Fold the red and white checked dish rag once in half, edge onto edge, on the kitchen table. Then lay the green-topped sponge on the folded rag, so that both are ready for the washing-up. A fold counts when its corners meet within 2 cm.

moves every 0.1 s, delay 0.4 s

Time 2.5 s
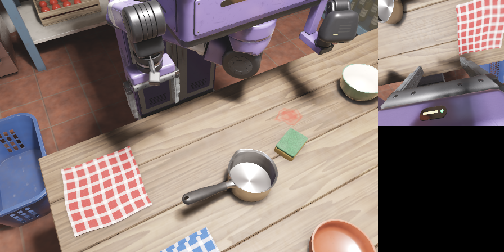C553 R478658391500600500411500454110e453629461

R500499500
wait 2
R501500501e499499501
Re499497502
Re498496502
Re498496502
Re498495502
Re498496502
Re498494502
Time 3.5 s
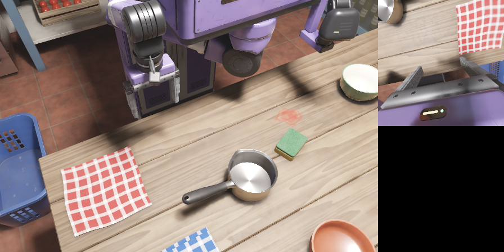C553 R478658391500600500411500454110e453628462

Re498494503
Re498494503
Re499494503
Re499495503
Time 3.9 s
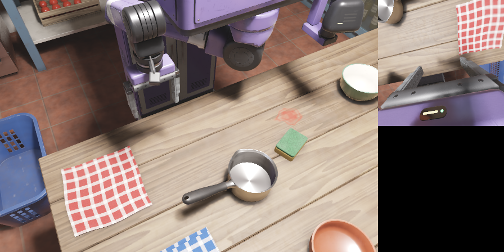C553 R478658391500600500411500454110e452626463

Re499495502
Re499494503
R500499500e499493502
Re500493502
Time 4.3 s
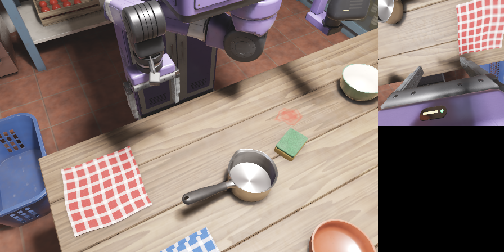C553 R478658391500600500411500454110e451624464

Re500494503
Re500495503
hold
Re500497502
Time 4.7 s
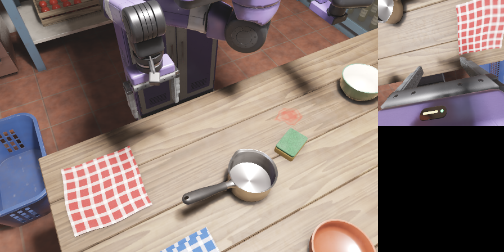C553 R478658391501600500411501454110e451621465

Re500496502
R500497501e501497501
Re500500501
Re501498500
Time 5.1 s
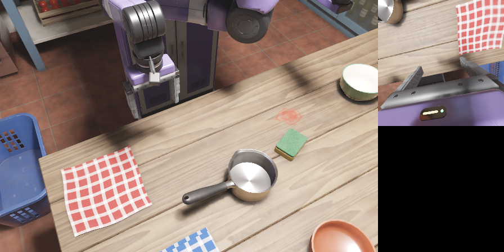C553 R478658391501600500411501454110e451619466

R501499500e500500499
hold
hold
hold
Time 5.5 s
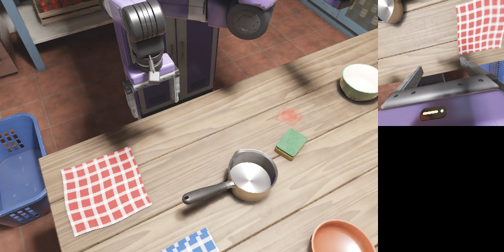C553 R478658391501600500411501454110e451618466

R492500494500500500460e499490501
R483502486500500500460e500479498
R474503479500501500460e500470496
R466503473500501500460e500465491
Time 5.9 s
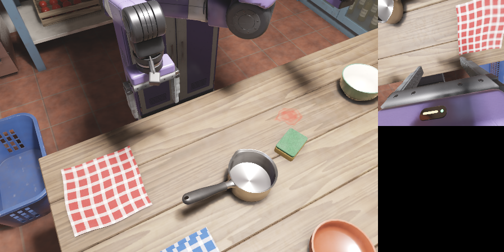C553 R478658391500600500411500454110e451618466

R458504467499501500460e498479482
R454506463499501501476e496495473
R452507462499501501500e495503467
R452506461499502501500e496503465
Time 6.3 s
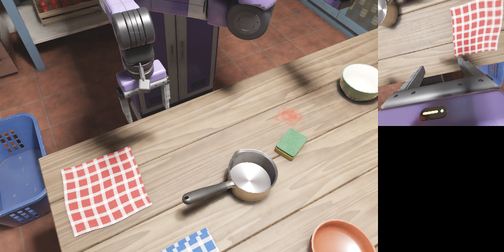C553 R469659384501600501411501455076e451607464

R452506461
R452508461499501501500
R453512462499502501500e501507456
R455518463e504506456
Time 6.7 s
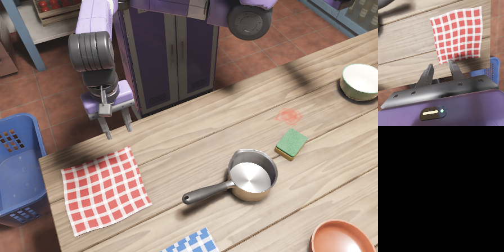C553 R449662368501600501410501456044e449606450

R460528467499501502500
R467537473500501502500
R478541482
R488539490
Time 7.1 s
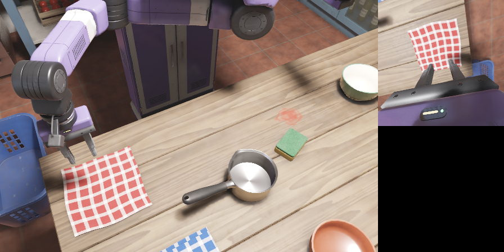C553 R428667351502600500409502459044e450609430

R495531495
R499522498
R500511500
hold
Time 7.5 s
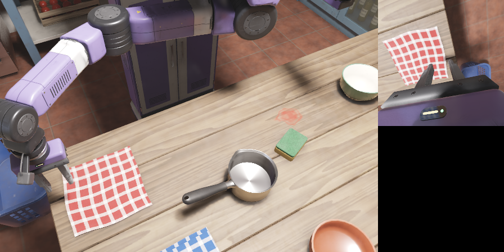C553 R415683341501600501409501459044e452618417

R501499500
hold
hold
hold
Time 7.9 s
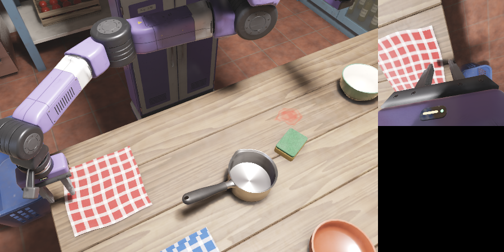C553 R414692340500600500409500459044e453622416

R501498501
R501497501
R501497501
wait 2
R501504501
R500511501
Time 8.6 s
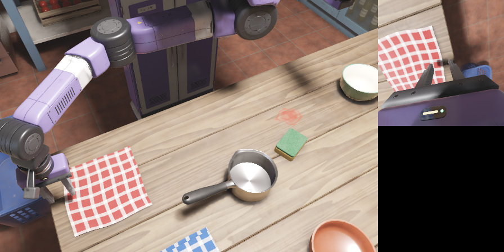C553 R414691340500600500409500459044e452621416

R500515501
R500515501
R500514501
R500513501
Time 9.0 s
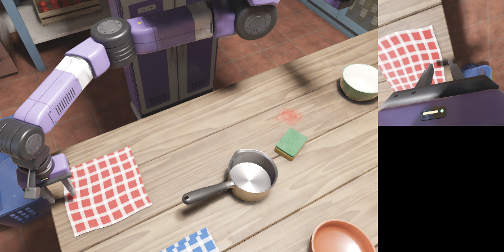C553 R414694340500600500409500459044e453623417

R500509501
R501505501
R501503501
hold
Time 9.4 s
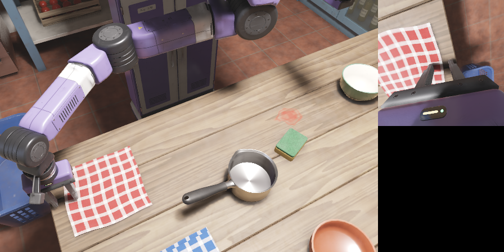C553 R414701340500600500409500459044e453627416

hold
R501503501500500500496
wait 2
R500503500499500501496
hold
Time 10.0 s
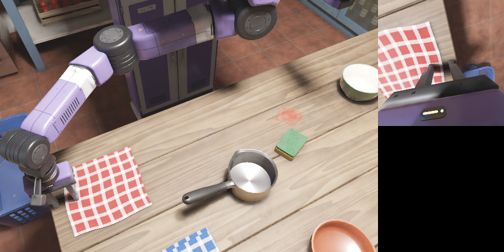C553 R414702340501600500409501459044e453628416

R500503501500500501496
hold
R500503501500500501496
hold
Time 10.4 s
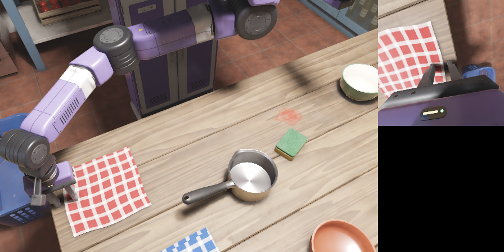C553 R414702340501600500409501459037e453628416

R500503500500500501496
hold
R500503501500500501496
hold
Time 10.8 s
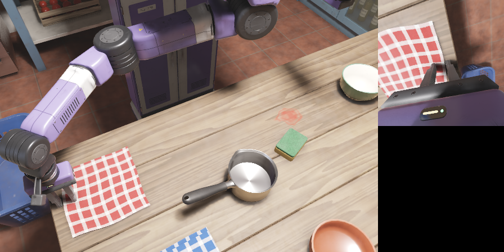C553 R414702340501600500409501459029e453628416

R500503501499501501496
hold
R500503501500500500496
hold
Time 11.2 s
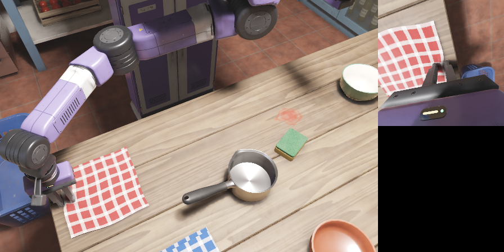C553 R414702340501600500409501459022e453628416

R500503501500500501496
hold
R500503501500500501497
hold
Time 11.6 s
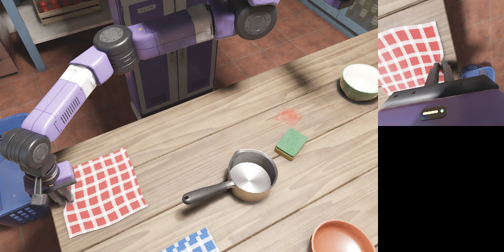C553 R414702340501600500409501460014e453628416

R500503501500500500497
hold
hold
R501501501
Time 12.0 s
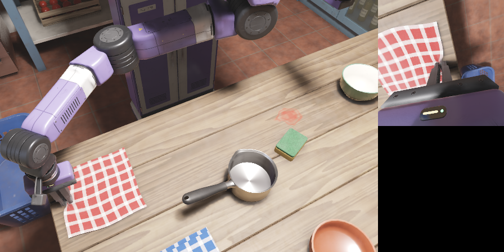C553 R414702340500600500409500460008e453628417

R501498501
R502492502499500503500
R505482503497500508500
R509475505494500513500e490486536
R515472507493500516500
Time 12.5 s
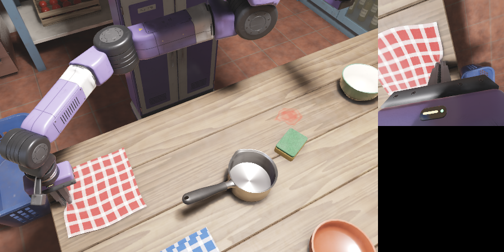C553 R414701340500600500409500460004e453628417

R520473509492500518500
R525478512491500520500
R531484514491500520500
R536488515491499521500
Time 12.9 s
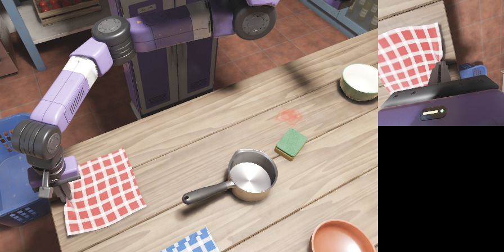C553 R417694342485599494410484460004e450623431

R543497519490499525500e501505517
R550507521488500527500
R550516521488500526500e500504481
R546524519490500523500e501513465
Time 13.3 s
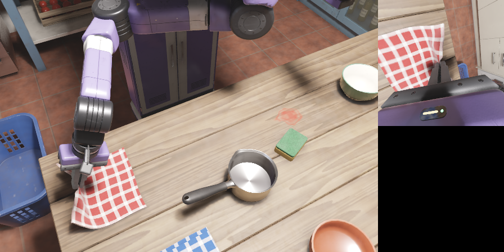C553 R428685347457588481419453464004e449621446

R531519514493500515500e503522472
Re503516488
R502500501
hold
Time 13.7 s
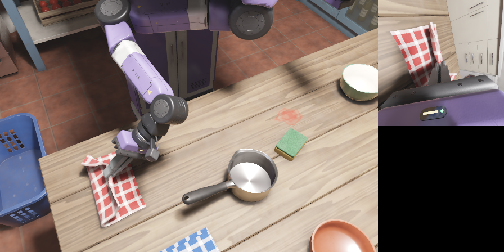C553 R449690356428561468445421475004e449626441

hold
hold
hold
R499500500
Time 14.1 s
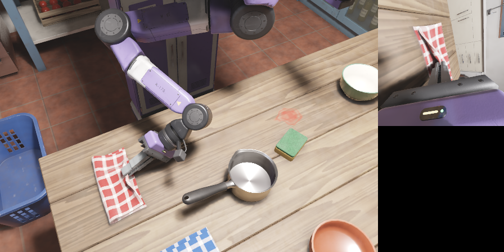C553 R454694358423553465451415479004e450629438

hold
hold
R500499500500500501524
hold
hold
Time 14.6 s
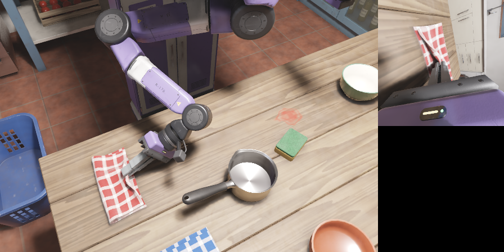C553 R454694358423553466451415478004e450630438

hold
hold
R505499502500500499500
R511499505500500498500
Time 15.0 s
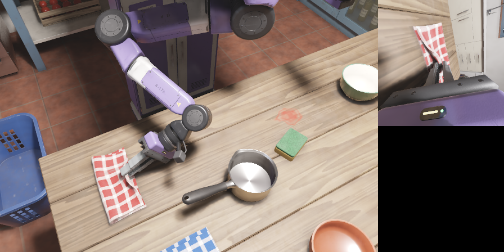C553 R454694358422553466452415478028e450630438

R518496508502500496500
R523493511504500492500
R522486510505500488500
R520478509507500485500e497478507
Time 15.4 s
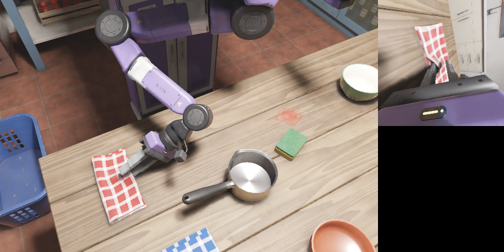C553 R456694359423554466451416478028e450630438

R515474508508500484500e497462506
R511474506508500483500e498462511
R507481503505501488500
R503491501502500495500
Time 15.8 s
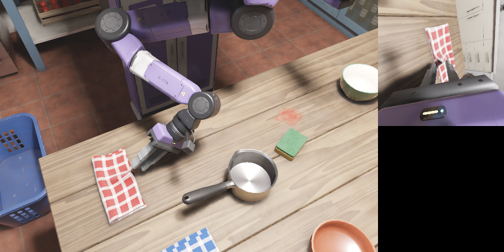C553 R466688363434569470437427472028e449627440

hold
hold
R509495502501502499540
R519491504502505498540e501474476
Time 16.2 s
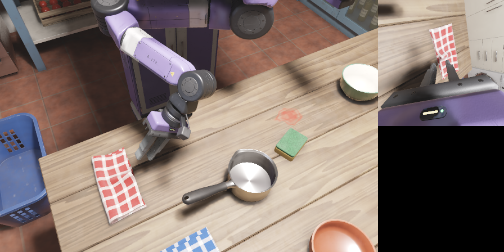C553 R469681365446581476426441467028e448616443

R529487505502508497540e505457462
R537484507504510496540e510455453
R547483509505514493532e518449447
R553483511506519491500e522460445
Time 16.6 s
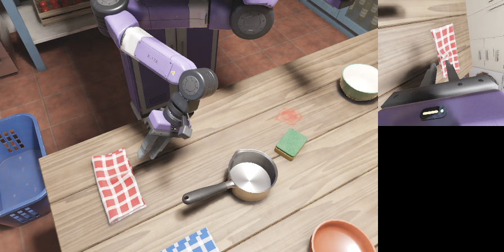C553 R473679365447582479424443469038e449612439

R558486512507522490500e520481448
R560490512507523488500e519496454
R562493512506524487500
R563496512505525486500
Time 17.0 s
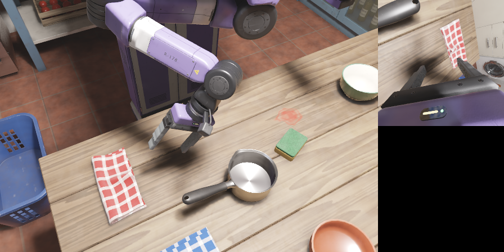C553 R492673369451587495415451482092e455592417

R564499511503525486500
R564500510502525485500
R564501510501525485500e509510482
R563501509500524486500
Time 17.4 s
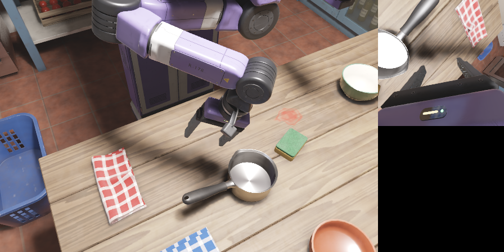C553 R518670374470594516406468511092e463593399

R563502508499521487500
R563505507499519488500
R560509507499515490500
R555514507498512492500
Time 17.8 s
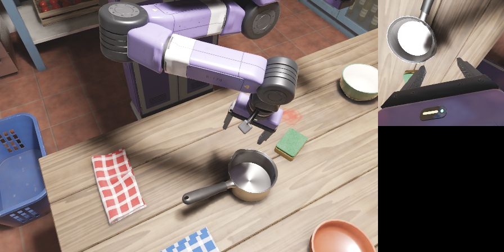C553 R546670378496597524411486544092e468596389

R542521508e524512473
R529525508e522513477
R516522506e513513486
R508517504500501499500
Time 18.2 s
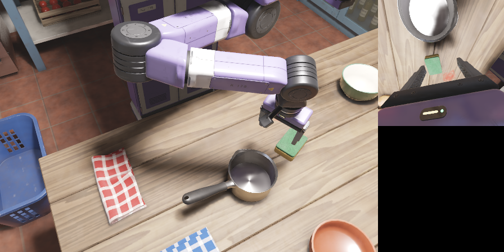C553 R571674381514597520423498564092e477601377

R504509502
hold
hold
hold
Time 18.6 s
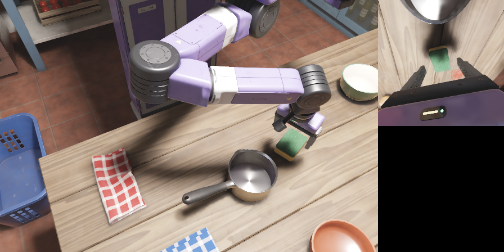C553 R579684384516597520424499565092e484607370

R501509503
R503519505
R505525507
R505526507
R504522505
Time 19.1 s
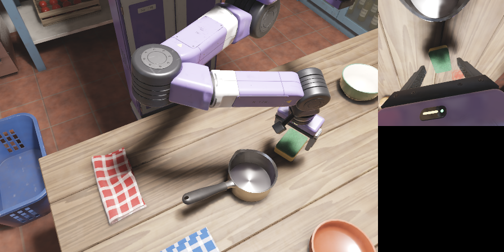C553 R580685384517597520425500566092e484608369

R503515504
R501508502
R500502501
hold
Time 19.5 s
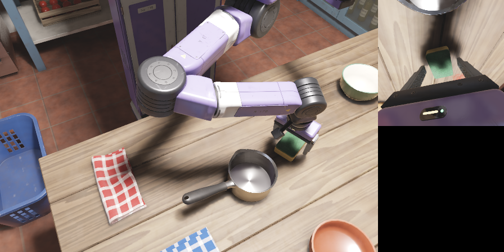C553 R582697387516597520424499566092e487617367

hold
R500499500500500500460
R500499500500500500460
R500499501500500500460
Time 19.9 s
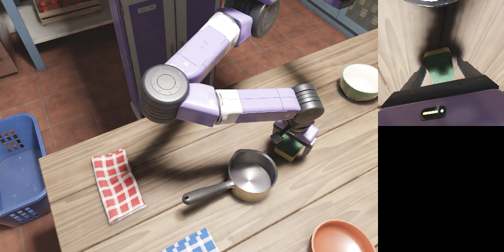C553 R582700387517597520424499566092e487618366

hold
R500499501500500500479
R500499500
R500498500
R500492500
R500486501
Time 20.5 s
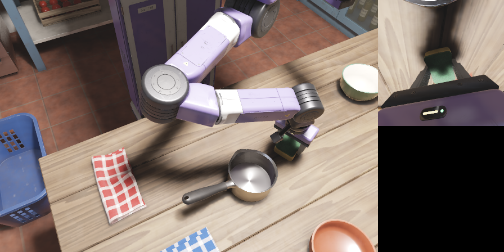C553 R582700387517597520424499566051e487618367

R500479501
R500475500e499478501
R500475500
R501479501
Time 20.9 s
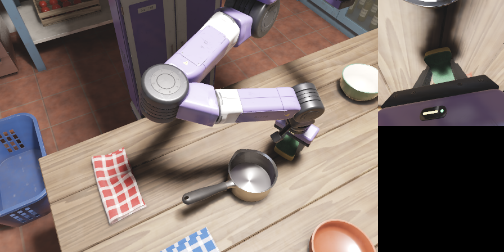C553 R582698387517597520424499566051e487617367

R501487501
hold
R500499500
hold
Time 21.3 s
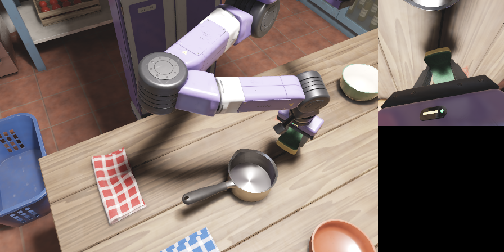C553 R582688387517597520425500566051e487609367

R499497500
R497488500
R493478499
R487469497500498500500
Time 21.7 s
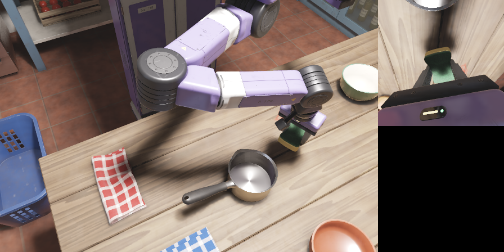C553 R582686387517597520424499566051e487608367

R480465496500495500500
R466469493500492500500
R453476490500489500500
R445486488500487500500
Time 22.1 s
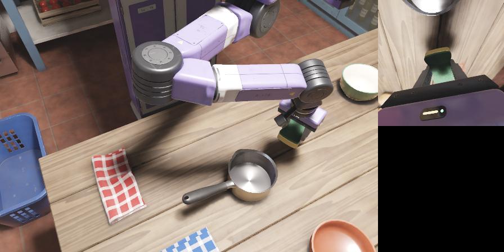C553 R579678386517597520424500565051e483603371

R441495487500485501500
R439499486501483501500e472512541
R439500486501482501500e476511539
R439500486500481501500e481508536
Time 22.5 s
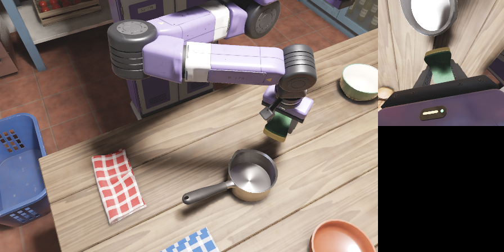C553 R560667382514597522415501552051e468602387

R439499486500481501500e485497534
R438499486500481501500e489488532
R438500486500480501500e493478529
R438500486500480501500e496474526
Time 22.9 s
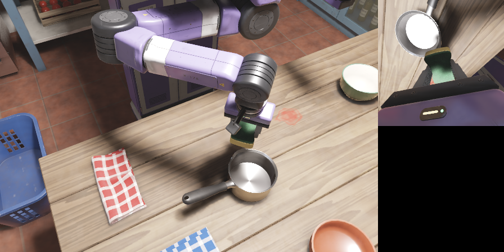C553 R534667376508597525404501528051e457607405

R438499485499481502500e498477522
R438499485499482502500e498489517
R438499485500482501500e497499513
R438500485500483501500e500491510
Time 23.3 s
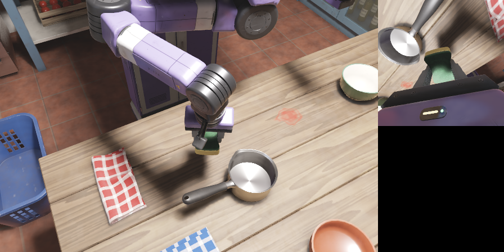C553 R507667370501596526400501500051e453599418

R438501486500485501500e501487509
R438501485499487502500e500496504
R440505485499489502500e499505499
R446518487500494501500e498514496
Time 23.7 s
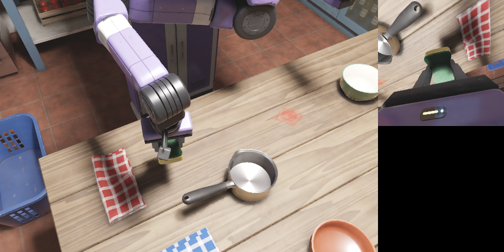C553 R481667363495597525403501474051e453596425

R456532489
R471542493
R486545497
R495541499e498523499
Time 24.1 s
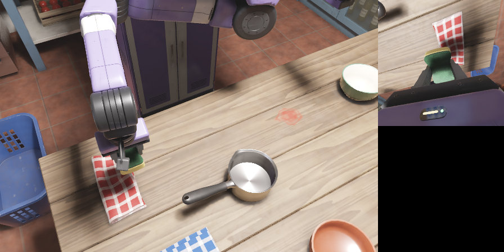C553 R455671357491597524408501460051e452597425

R499534500e499517499
R500525500e500511498
R501516500e500508499
R501507500
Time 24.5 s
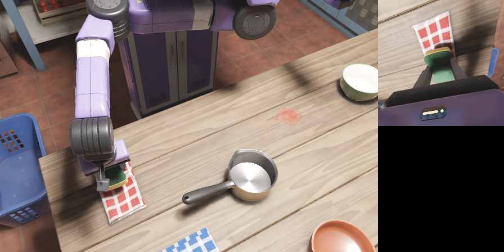C553 R447689355490597524408501460051e451609423

hold
hold
hold
hold
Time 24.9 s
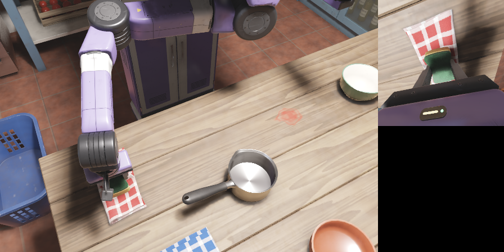C553 R447697355490597524408500460051e451613422

hold
R501499501
hold
hold
R501498501500499500534
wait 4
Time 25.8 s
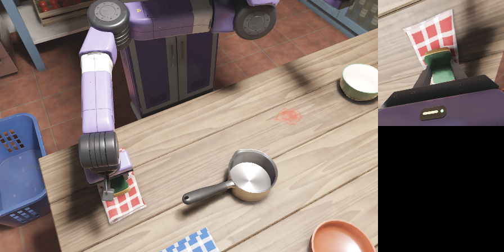C553 R447698355490597524408500460051e451613422

hold
R500498500
R501492499
R502485497
